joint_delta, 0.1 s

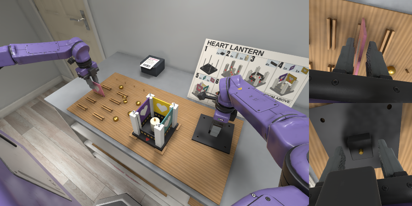R joints 93 38 65 73 76 81 -88, 594 -262 51, 0 0 -100, -99 -12 0, 60. L joints 75 68 94 95 54 96 89, 506 378 74, 0 0 -100, 100 2 0, 24. Torso joints 781. Base. Camera 173 -265 580, 55 41 -73, 55 -83 -5

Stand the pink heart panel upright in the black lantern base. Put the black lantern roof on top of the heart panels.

R480493500487501481504500 L480495494493503466516500 B500500500
